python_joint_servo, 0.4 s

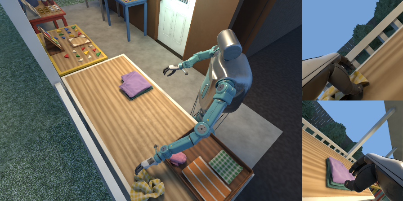R joints 34 42 -53 134 -5 -67 57, 477 -111 987, 51 14 -85, 82 23 53, 26, tips 15 26 124, 21 67 126, 4 67 125. L joints 38 58 -51 39 -33 -18 123, 520 739 835, 38 37 -85, -61 -59 -53, 50, tips 15 -14 124, 21 -79 125, 4 -79 125. Torso joints 329. Base. Camera 427 1039 1970, 10 -63 -77, -98 -20 4
right.servo_j([0.600, 0.730, -0.930, 2.346, -0.096, -1.176, 0.997])
right.gripper.move(0.026)
right.move_thumb(0.015, 0.026, 0.124)
right.move_index(0.021, 0.067, 0.126)
right.move_middle(0.004, 0.067, 0.125)
left.servo_j([0.668, 1.006, -0.896, 0.685, -0.575, -0.315, 2.147])
left.gripper.move(0.050)
left.move_thumb(0.015, -0.014, 0.124)
left.move_index(0.021, -0.079, 0.125)
left.move_middle(0.004, -0.079, 0.125)
torso.move(0.329)
base.move(0.000, 0.000, 0.000)

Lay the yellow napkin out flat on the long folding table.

right.gripper.move(0.025)
right.move_thumb(0.016, 0.027, 0.125)
right.move_middle(0.004, 0.066, 0.125)
left.servo_j([0.673, 1.003, -0.901, 0.676, -0.562, -0.306, 2.136])
left.gripper.move(0.041)
left.move_thumb(0.016, -0.018, 0.124)
left.move_index(0.021, -0.076, 0.125)
left.move_middle(0.004, -0.077, 0.125)
